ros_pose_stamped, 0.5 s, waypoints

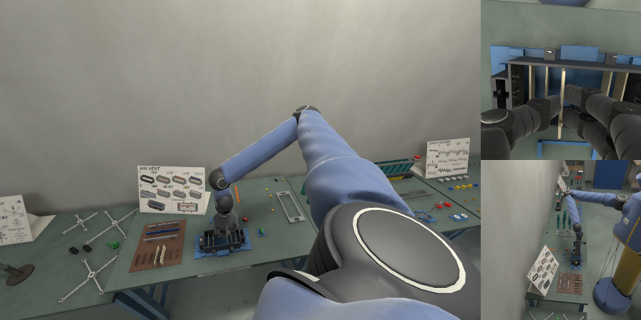R 498 -294 92, 3 -1 -100, 51 86 1, 0, tips 0 -9 175, 15 10 177, -15 10 177. Base. Camera 122 -65 876, 61 -52 -60, -65 -76 0
pose: {position: {x: 0.4979, y: -0.2940, z: 0.0916}, orientation: {x: 0.266, y: 0.964, z: 0.000, w: 0.017}}
gripper: {position: 0.0000}
thumb: {thumb_x: 0.0000, thumb_y: -0.0093, thumb_z: 0.1751}
index: {index_x: 0.0152, index_y: 0.0097, index_z: 0.1774}
middle: {middle_x: -0.0152, middle_y: 0.0099, middle_z: 0.1773}
base: {forward: 0.0000, left: 0.0000, turn_left: 0.000}

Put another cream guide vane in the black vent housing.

pose: {position: {x: 0.5000, y: -0.2954, z: 0.0836}, orientation: {x: 0.265, y: 0.964, z: 0.009, w: -0.004}}
thumb: {thumb_x: 0.0000, thumb_y: 0.0147, thumb_z: 0.1611}
index: {index_x: 0.0152, index_y: -0.0143, index_z: 0.1654}
middle: {middle_x: -0.0152, middle_y: -0.0125, middle_z: 0.1661}
base: {forward: 0.0000, left: 0.0001, turn_left: 0.000}
